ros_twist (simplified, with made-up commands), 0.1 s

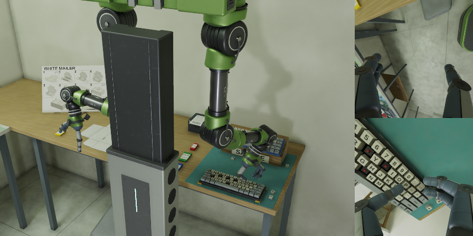R 320 -295 842, 5 -2 -100, 79 -61 5, 35, tips 0 -27 130, 12 25 131, -12 25 131. L 46 524 976, -4 36 -93, -27 -90 -33, 126, tips 0 75 145, 12 -74 147, -12 -74 147. Base. Camera -1126 -686 1933, 78 42 -47, 47 -88 0

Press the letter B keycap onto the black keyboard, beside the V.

right_twist: {linear: {x: 0.013, y: -0.230, z: 0.001}, angular: {x: 0.06, y: 0.08, z: 0.21}}
right_gripper: {position: 0.035}
right_thumb: {thumb_x: 0.000, thumb_y: 0.000, thumb_z: 0.000}
right_index: {index_x: 0.000, index_y: 0.000, index_z: 0.000}
right_middle: {middle_x: 0.000, middle_y: 0.000, middle_z: 0.000}
left_twist: {linear: {x: 0.004, y: -0.003, z: 0.002}, angular: {x: 0.00, y: 0.00, z: 0.00}}
left_gripper: {position: 0.126}
left_thumb: {thumb_x: 0.000, thumb_y: 0.000, thumb_z: 0.000}
left_index: {index_x: 0.000, index_y: 0.000, index_z: 0.000}
left_middle: {middle_x: 0.000, middle_y: 0.000, middle_z: 0.000}
cmd_vel: {linear: {x: 0.000, y: 0.000}, angular: {z: 0.00}}
